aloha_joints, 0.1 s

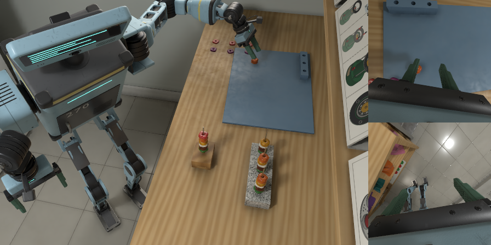R joints 4 133 39 112 128 -82 43, 431 -291 241, 0 0 -100, 0 -100 0, 110. L joints 124 128 -92 102 -91 57 -3, 261 743 92, 52 23 -82, 40 -92 0, 48. Torso joints 378. Base. Camera 1048 -246 1055, -53 38 -76, 62 78 -4
[2.163, 2.229, -1.609, 1.772, -1.585, 1.002, -0.053, 0.43, 0.075, 2.319, 0.683, 1.960, 2.231, -1.422, 0.752, 1.00, 0.378, 0.000, 0.000, 0.000]

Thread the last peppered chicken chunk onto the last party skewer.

[2.182, 2.238, -1.673, 1.694, -1.554, 0.960, -0.155, 0.43, 0.062, 2.318, 0.680, 1.965, 2.224, -1.413, 0.754, 1.00, 0.383, 0.000, 0.000, 0.000]
